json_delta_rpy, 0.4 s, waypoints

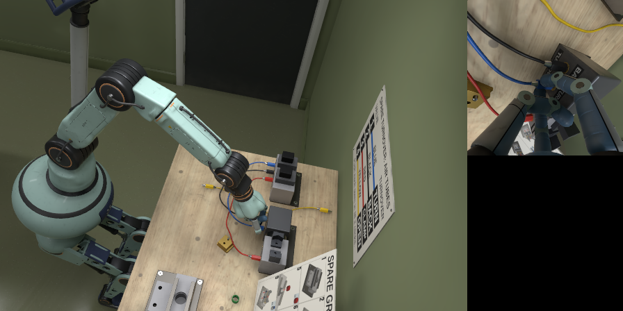R 567 -151 52, 43 -8 -90, 89 -15 43, 18, tips 0 28 100, 10 -5 142, -11 -3 142. Camera 454 -812 1137, 1 65 -76, 99 10 10

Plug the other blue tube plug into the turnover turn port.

{"arm": {"position": {"x": -2.1, "y": 0.3, "z": 0.0}, "rotation": {"roll": 0.1, "pitch": -0.2, "yaw": 0.3}, "grip": 0.10, "index": {"index_x": -18.7, "index_y": 3.6, "index_z": -8.6}, "middle": {"middle_x": 19.8, "middle_y": 3.2, "middle_z": -9.1}}}
